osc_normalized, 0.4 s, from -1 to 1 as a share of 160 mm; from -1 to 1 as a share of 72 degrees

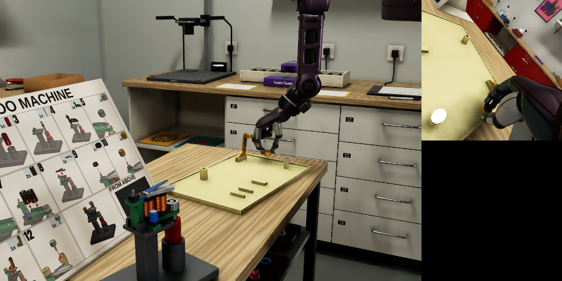R 205 -509 41, 0 0 -100, 98 -21 0, 13, tips 12 27 105, 20 53 106, 5 53 105, -8 35 50, -18 34 46. Base. Camera 435 683 402, -6 -96 -27, -100 7 0

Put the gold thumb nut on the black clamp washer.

[0.032, 0.080, 0.320, 0.000, 0.001, 0.099, 1.00, 0.001, 0.007, -0.003, -0.002, -0.008, -0.006, 0.000, 0.000, 0.000, 0.000, 0.007, -0.006, -0.002, 0.004, -0.007, 0.000, 0.000, 0.000]
